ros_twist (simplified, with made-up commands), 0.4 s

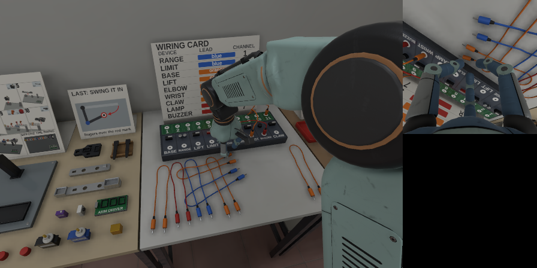R 471 21 86, 7 -20 -98, -3 98 -21, 26, tips 0 -21 147, 18 11 147, -18 11 147. Base. Camera 62 195 598, 68 -13 -72, -19 -98 0

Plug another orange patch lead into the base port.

twist: {linear: {x: -0.035, y: 0.011, z: -0.071}, angular: {x: -0.19, y: 0.09, z: 0.23}}
gripper: {position: 0.026}
thumb: {thumb_x: 0.000, thumb_y: 0.000, thumb_z: 0.000}
index: {index_x: 0.000, index_y: 0.000, index_z: 0.000}
middle: {middle_x: 0.000, middle_y: 0.000, middle_z: 0.000}
cmd_vel: {linear: {x: 0.000, y: 0.000}, angular: {z: 0.000}}
